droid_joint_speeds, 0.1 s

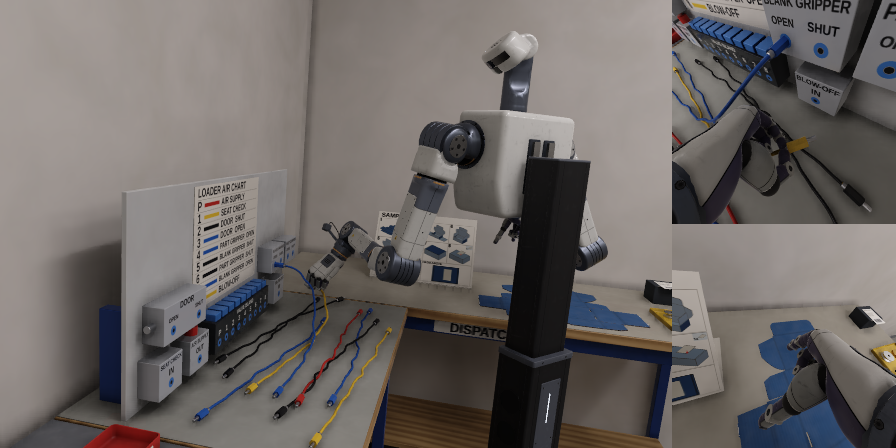R joints -16 23 18 130 -5 -93 83, 391 -460 228, 36 4 -93, 10 -99 0, 72, tips 15 -12 123, 15 105 124, 6 43 74, -10 40 66, -22 39 60. L joints 6 12 -13 94 -21 -93 122, 506 312 79, 39 -6 -92, 21 -96 16, 0, tips 18 -38 105, 20 -50 107, 7 -45 63, -10 -43 56, -22 -42 51. Torso joints 937. Base. Camera -927 1199 574, 82 -55 -16, -54 -84 7

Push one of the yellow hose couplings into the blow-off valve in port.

[0.01, 0.01, 0.02, 0.02, 0.02, -0.02, -0.01, 0.25, 0.000, 0.000, 0.000, 0.000, 0.000, 0.000, 0.000, 0.000, 0.000, 0.000, 0.000, 0.000, 0.000, 0.000, 0.000, 0.27, -0.19, 0.37, -0.24, -0.03, -0.47, 0.81, 1.00, 0.009, -0.010, -0.020, 0.010, 0.009, -0.019, 0.000, 0.000, 0.000, 0.000, 0.000, 0.000, 0.000, 0.000, 0.000, -0.009, 0.000, 0.000, 0.00]
